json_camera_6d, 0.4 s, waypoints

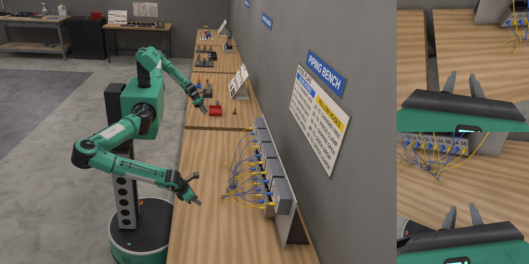R -5 325 1378, 53 57 63, 42 46 -78, 33. L 53 -155 2220, 55 81 22, -34 46 -82, 33. Base. Camera 1184, 3 -87 -50
{"right": {"position": [-0.005, 0.325, 1.378], "rotation": [0.737, -0.676, -0.007, 0.419, 0.465, -0.780], "gripper": 0.033}, "left": {"position": [0.053, -0.155, 2.220], "rotation": [0.762, -0.375, -0.529, -0.345, 0.456, -0.820], "gripper": 0.033}, "base": [0.000, 0.000, 0.000]}

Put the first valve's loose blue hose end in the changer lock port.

{"done": true}
